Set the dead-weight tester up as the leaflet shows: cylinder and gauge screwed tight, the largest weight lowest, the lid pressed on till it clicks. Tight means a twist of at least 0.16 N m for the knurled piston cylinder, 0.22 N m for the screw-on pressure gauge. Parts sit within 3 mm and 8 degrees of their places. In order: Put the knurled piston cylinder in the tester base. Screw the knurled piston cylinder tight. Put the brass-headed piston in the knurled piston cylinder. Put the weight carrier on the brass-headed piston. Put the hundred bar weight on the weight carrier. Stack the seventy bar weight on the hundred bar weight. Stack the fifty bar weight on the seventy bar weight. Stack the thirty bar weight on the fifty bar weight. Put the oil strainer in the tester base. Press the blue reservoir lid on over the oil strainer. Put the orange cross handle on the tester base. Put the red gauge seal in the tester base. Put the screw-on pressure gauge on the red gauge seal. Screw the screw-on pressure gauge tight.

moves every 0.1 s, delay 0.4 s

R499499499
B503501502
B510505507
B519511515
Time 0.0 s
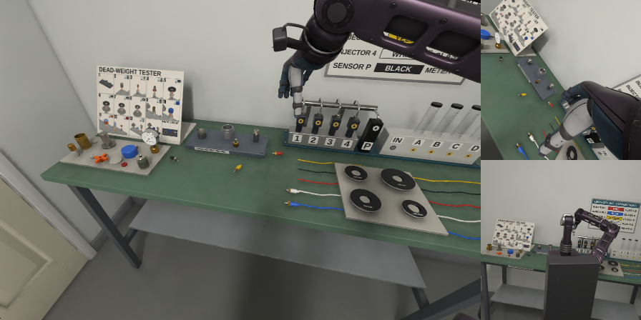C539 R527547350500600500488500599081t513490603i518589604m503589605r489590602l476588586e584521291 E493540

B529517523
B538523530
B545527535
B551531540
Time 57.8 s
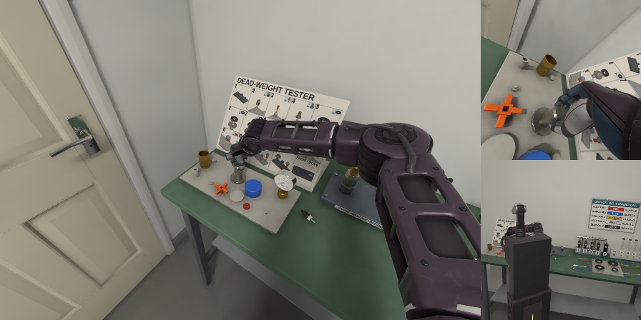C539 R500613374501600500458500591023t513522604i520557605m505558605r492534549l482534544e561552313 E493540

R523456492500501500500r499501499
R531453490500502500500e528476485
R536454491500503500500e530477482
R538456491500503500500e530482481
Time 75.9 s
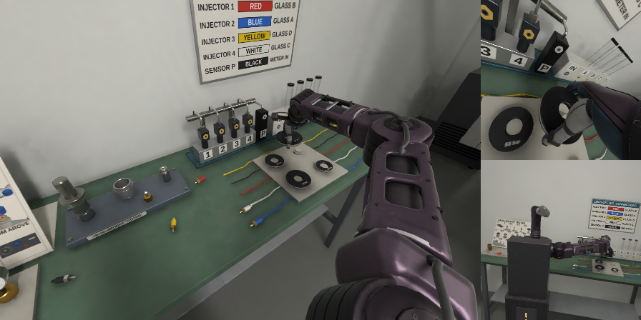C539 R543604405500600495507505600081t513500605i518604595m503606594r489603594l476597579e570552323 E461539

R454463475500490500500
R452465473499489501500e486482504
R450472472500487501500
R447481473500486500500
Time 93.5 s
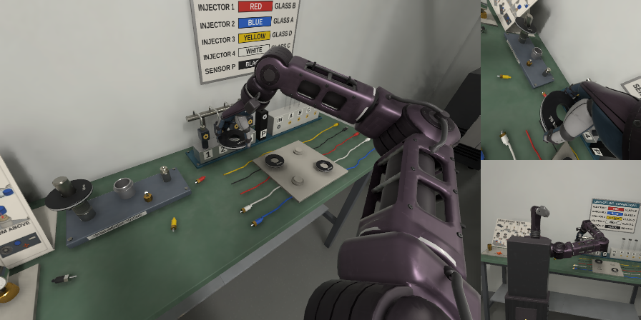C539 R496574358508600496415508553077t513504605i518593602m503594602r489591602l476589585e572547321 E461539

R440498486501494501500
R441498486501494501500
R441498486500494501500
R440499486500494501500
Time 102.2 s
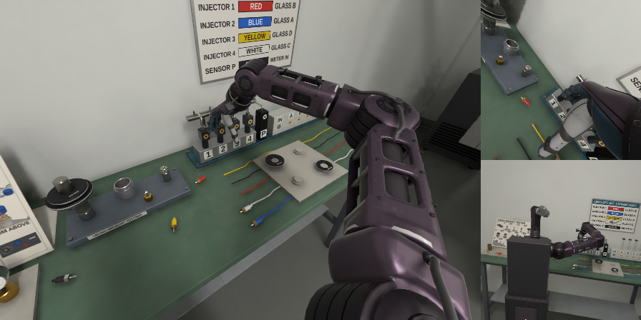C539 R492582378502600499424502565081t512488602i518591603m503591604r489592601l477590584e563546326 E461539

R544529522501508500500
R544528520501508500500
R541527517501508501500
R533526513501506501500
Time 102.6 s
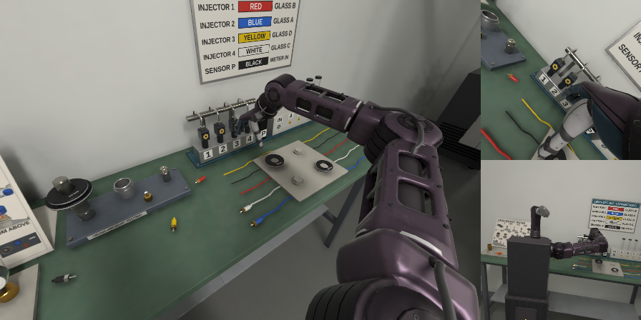C539 R510592386501600499432501574081t512488602i518591603m503591604r489592601l477590584e571552322 E461539

R523524509501504500500
R512519505
R504512501
R499505499500501500500
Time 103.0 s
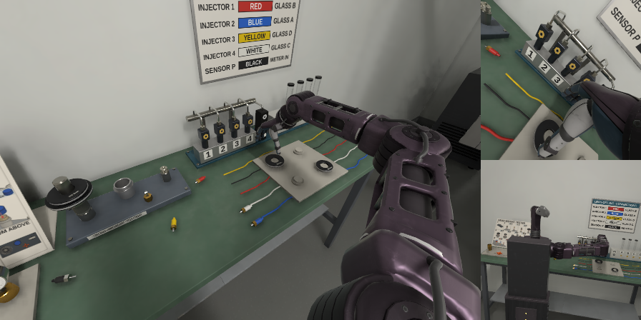C539 R527603395500600500441500581081t512488602i518591603m503591604r489592601l477590584e575556320 E461539

R499501499
R499499499
hold
hold
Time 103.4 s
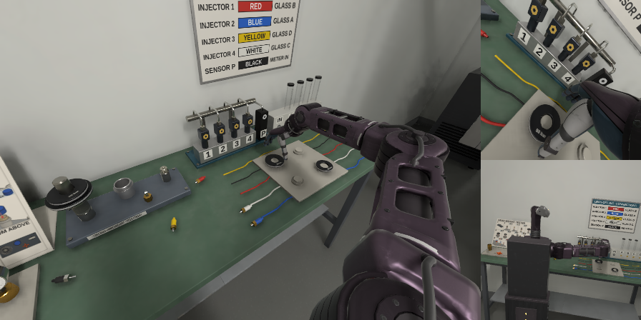C539 R534611397500600500444500583081t512488602i518591603m503591604r489592601l477590584e575558319 E461539

hold
hold
R498499499
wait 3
R499509498e499499502
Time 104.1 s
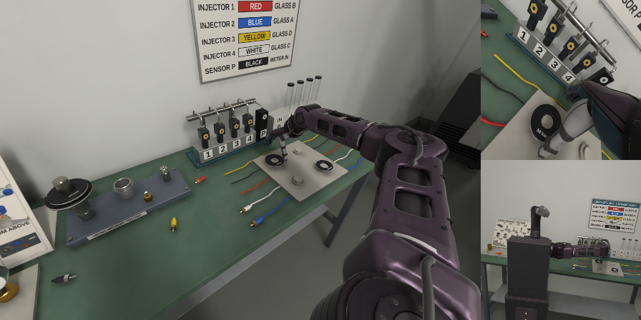C539 R534611397500600500445500583081t512488602i518591603m503591604r489592601l477590584e575558319 E461539

R498518497e498501502
R498523497e497503503
R499521498e497505503
R500517499e497503503
R500512499
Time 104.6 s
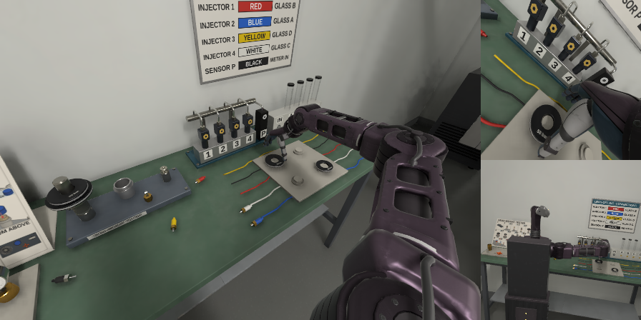C539 R533613397500600500444500583081t512488602i518591603m503591604r489592601l477590584e575558320 E461539

R499506499
hold
hold
Rt500506502i500496502m500495501r500496501l500496503
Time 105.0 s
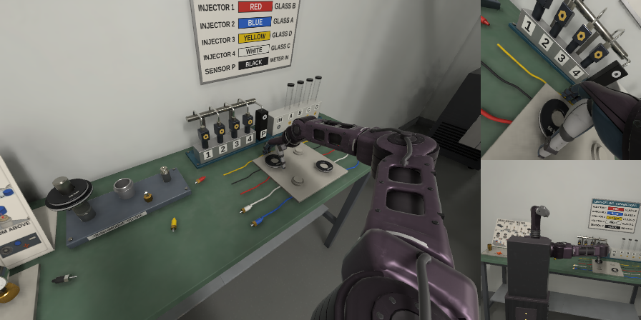C539 R533621397500600500444500583081t512488602i518591603m503591604r489592601l477590584e574559320 E461539

Rt500512502i500490502m500489501r500489501l500492505
Ri500490502m500489501r500490501
Ri500493500m500488500r500488500l500493503
Rt500504500i500494500m500499500r500494500
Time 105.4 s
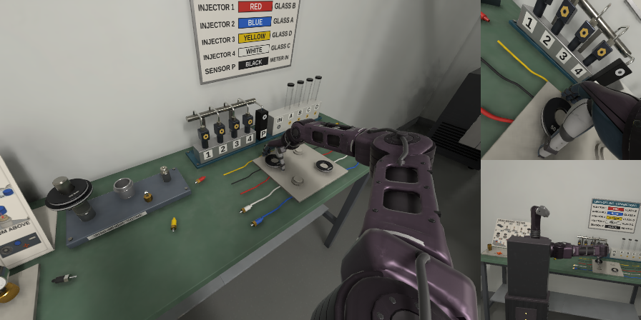C539 R533623397500600500444500583081t512488603i518591603m503591604r489592601l477590584e573559321 E461539

Rt500499500i500494500r500495500l500498501
Rt500510501i500496501m500498500r500498500l500496502
Rt501521500i499492501m500494500r500497500
Rt501529498i499487501m500492500r500496500
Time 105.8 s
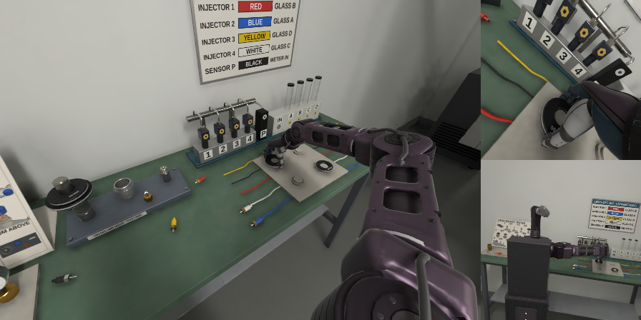C539 R533623397500600500444500583069t513499604i518580605m503580605r490578602l477580590e573559321 E461539

Rm500492500
Ri500485500m500491500r501495500l500499500
hold
hold
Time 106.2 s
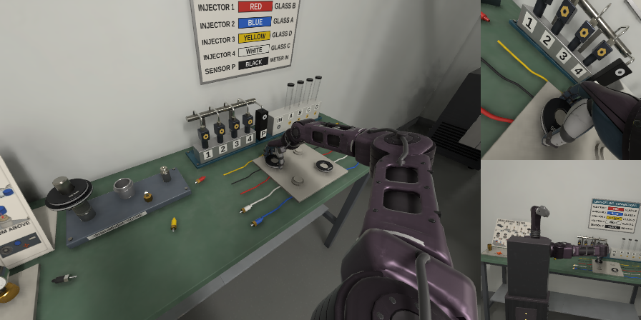C539 R533623397500600500444500583066t513501605i518578605m503580605r489577602l477576591e573559321 E461539

R500497499i499486500m501491500
R500494499
R500489499
R497483498
R489472494500498500500
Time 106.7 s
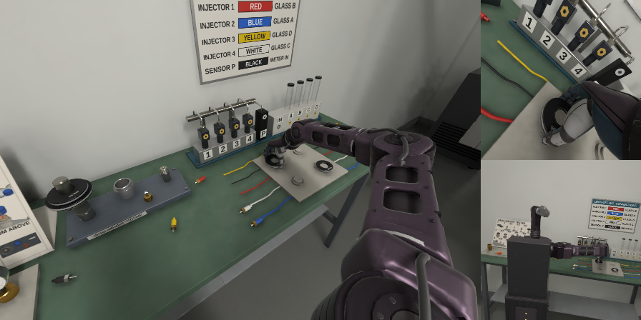C539 R533623397500600500445500583065t513501605i518577606m503580605r489577602l477575592e573559321 E461539

R479462490501497500500t499527498
R469457485501496499500
R463457482500495499500
R460459481500495500500
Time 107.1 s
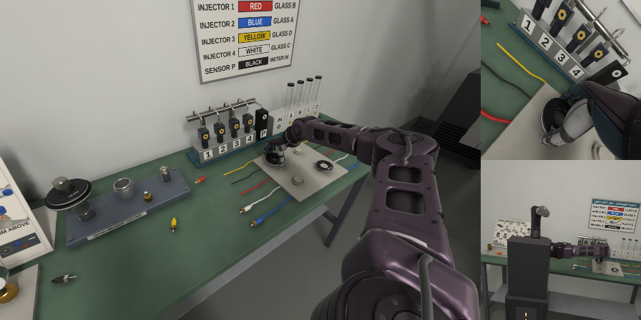C539 R533620397500600500445500583065t513501605i518577605m503580605r489577602l477575591e574559320 E461539

R459459481500495500500
R460458481500495500500
R460458480499494500500
R459459480499494500500e483481508
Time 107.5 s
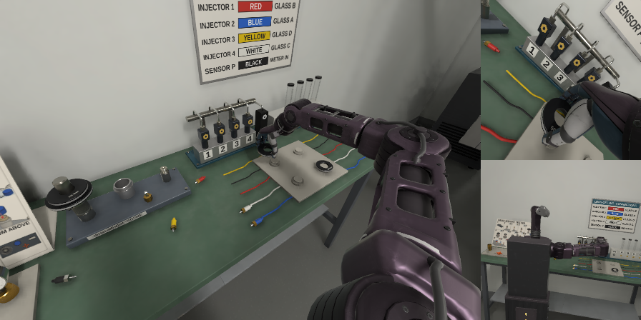C539 R523605392501600501440500580065t513501605i518577606m503580605r489577602l477575591e575556320 E461539

R457461480500494500500
R455465480500494500500
R453471478500494500500
R449480476500493500500
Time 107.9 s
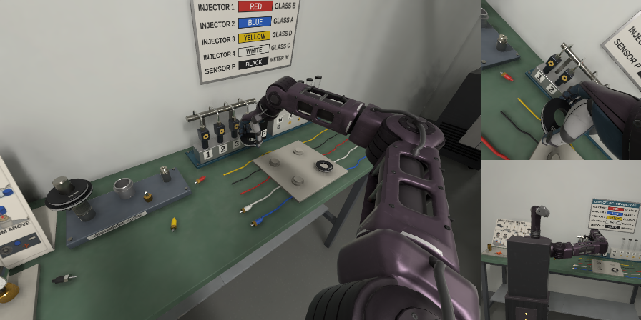C539 R508590386501600501435500576065t513501605i518577606m503580605r489577602l477575591e571552322 E461539

R447489475500491500500
R445495473500491500500
R446496474500491501500e468489507
R447498474500491501500e465489506
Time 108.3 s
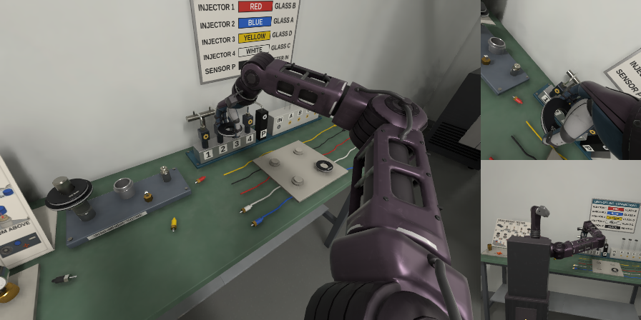C539 R491576378501600500429500571065t513501605i518577606m503580605r489577602l477575591e562544326 E461539

R447498475500491501500e463491505
R447499475500491500500e460494504
R447499476501491500500e458496503
R447499474501491500500e457495500
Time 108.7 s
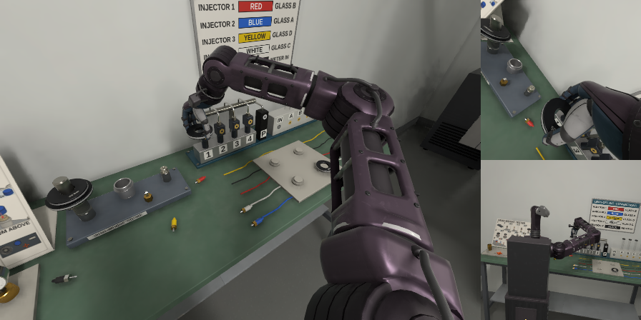C539 R470574369501600500421501562065t513501605i518577606m503580605r489577602l477575591e549540330 E461539

R447500472500491501500e456496498
R446501472500490501500
R446503473500490500500
R446504474501490500500
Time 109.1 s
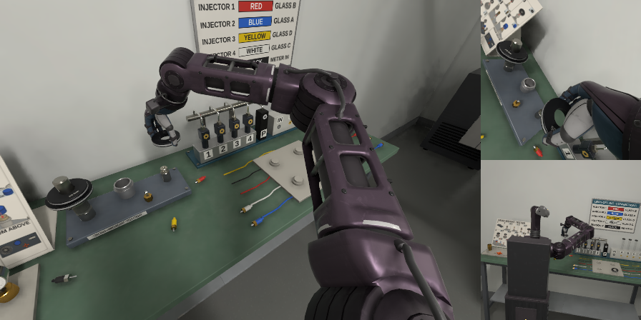C539 R449573360501600500414501552065t513501605i518577606m503580605r489577602l477575591e533537332 E461539

R446505475501491500500
R446504475500491501500
R447504475500490501500e449506478
R451505477501491501500
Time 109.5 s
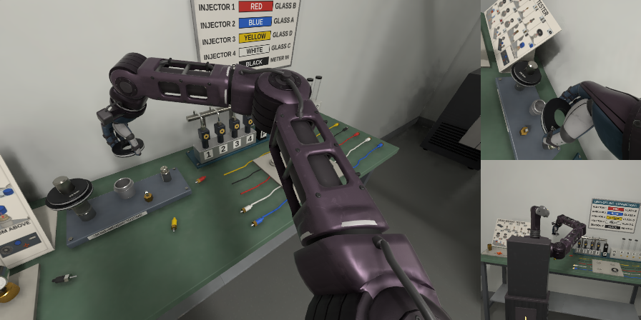C539 R428575350501600500408501540065t513501605i518577606m503580605r489577602l477575591e515537330 E461539

R456506480501492501500
R467509485501494500500
R479512490500496500500
R490510494
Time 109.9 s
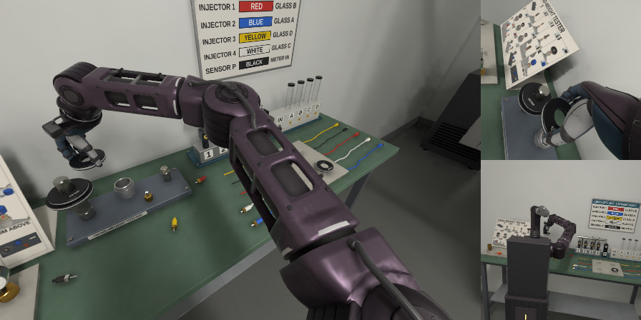C539 R408577341501600500404501528065t513501605i518577606m503580605r489577602l477575591e495539324 E461539

R497505497
R501501499501500501500
hold
hold
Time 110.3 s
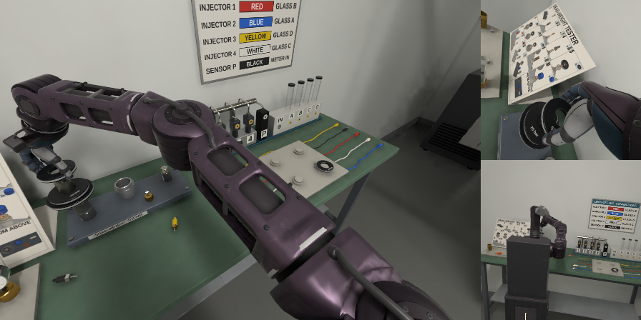C538 R394581335501600500402501519065t513501605i518577606m503580605r489577602l477575591e481544315 E461539

hold
hold
hold
hold
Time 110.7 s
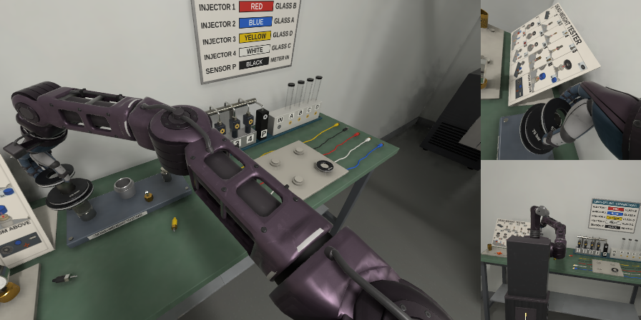C539 R393583335500600500402500519065t513501605i518577606m503580605r489577602l477575591e480545315 E461539

hold
R501498498
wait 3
R500501498
R499504498501500501500
R500508499
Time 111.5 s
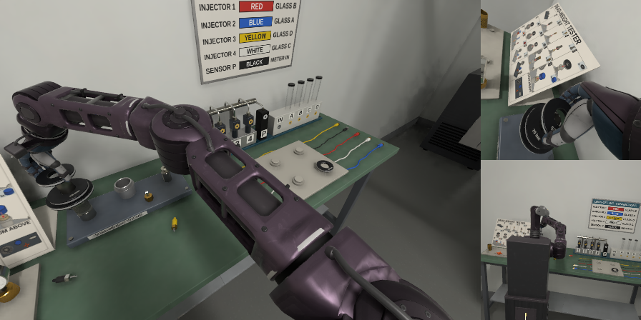C539 R393582335500600500402500519065t513501605i518577606m503580605r489577602l477575591e480545315 E461539

R500509499
R501511499500500501500
R500513499
R500516499
R499516499
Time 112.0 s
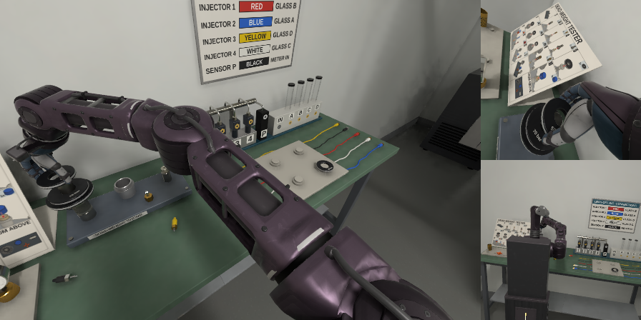C539 R393584335499600501402499519065t513501605i518577606m503580605r489577602l477575591e481546316 E461539

R499513498
R500507498
R500502498
hold
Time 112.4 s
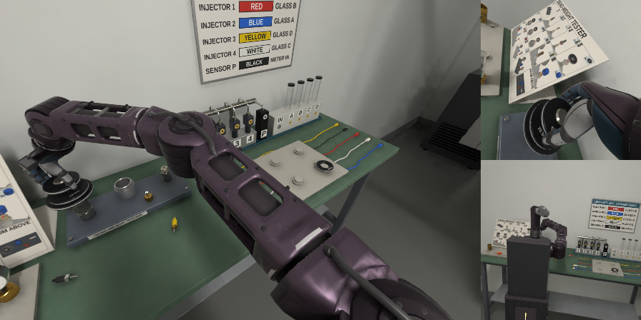C539 R393590335498600501402498519065t513501605i518577606m503580605r489577602l477575591e481549317 E461539

hold
Rt500514500i499494500m500496500r501497500
Rt501500500i500500501m500499500r500499500
Rt500498500i500502500m500502500r500502500
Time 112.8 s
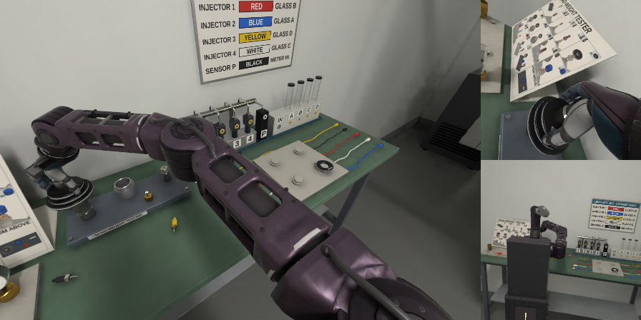C538 R393593335498600501402498519065t512501605i518577605m503580605r489577602l477575591e482551318 E461539

Rt500496500i500504500m500504500r500505500l500502499
Rt500491499i500508499m500511499r500514500l500511495
Rt500490498i500509499m500508500r500511500l500511495
Rt500492498i500507499
Rt500498499
hold
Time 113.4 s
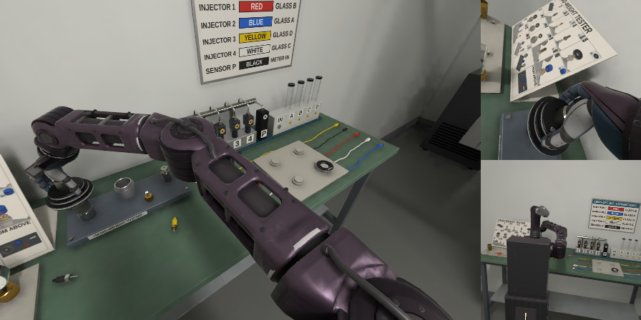C538 R393593335498600501402498519070t513498604i518579606m503582605r489579602l477575591e481551317 E461539

hold
hold
hold
R500497499
R500493499
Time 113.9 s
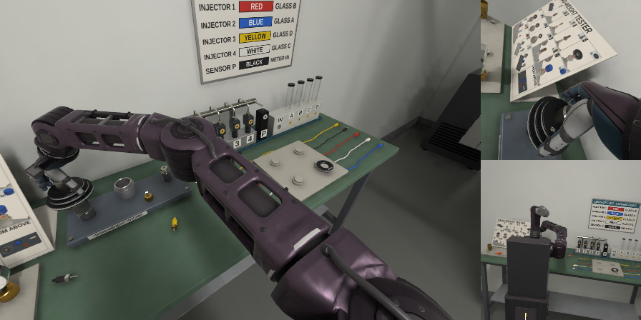C538 R393594335498600501402498519081t513489603i518588605m503590605r489590602l477586586e482551318 E461539

R500486499
R501480498
R508473500500501500500t500504502i499497501m500496500r500496500l500498502e506482503
R519467505500503500500e519477510
R534465510500504500500e533474518
R545469513500506499500l500501500
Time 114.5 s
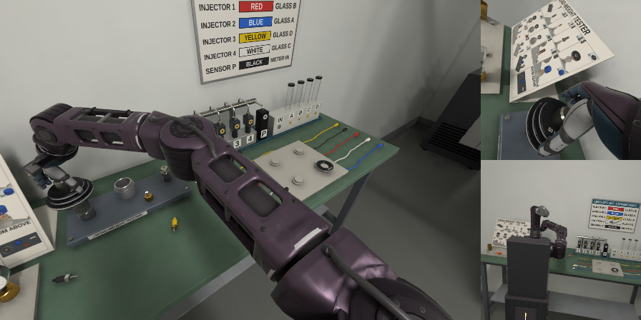C539 R393591335498600501402498519081t513489603i518588605m503590605r489590602l477586586e481550317 E461539

R553477514500507499500
R555486514500508500500
R557493515500508500500
R556498516499509499500e555495513
